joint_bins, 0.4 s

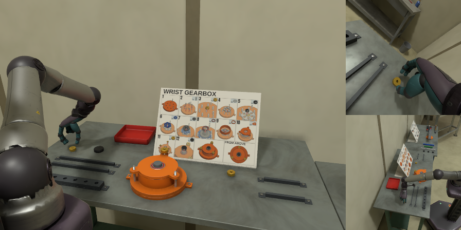R joints -37 65 -35 63 -105 -73 67, 589 313 49, -1 0 -100, -16 99 0, 37, tips 15 21 124, 24 73 125, 7 73 125, -10 40 66, -22 39 60. Torso joints 717. Base. Camera -298 -445 586, 89 29 -36, 30 -95 -1

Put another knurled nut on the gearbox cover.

129 136 131 129 132 135 120 99 128 128 128 128 128 128 128 128 128 128 128 128 128 128 128 128 128 128 128
